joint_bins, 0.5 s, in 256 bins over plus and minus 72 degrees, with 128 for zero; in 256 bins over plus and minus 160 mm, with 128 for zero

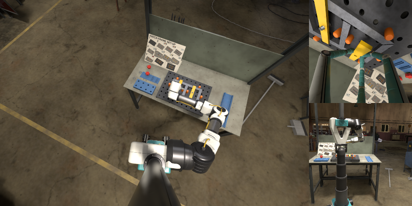R joints 55 35 -87 100 27 -80 2, 653 -166 942, 48 -19 -85, 33 94 -3, 18, tips 0 -28 198, 3 8 196, -4 9 196. Torso joints 541. Base. Camera 32 -2 2040, 36 4 -93, 11 -99 0

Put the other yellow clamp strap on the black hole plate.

127 127 127 126 124 129 129 56 128 128 128 128 128 128 128 128 128 128 128 128 128
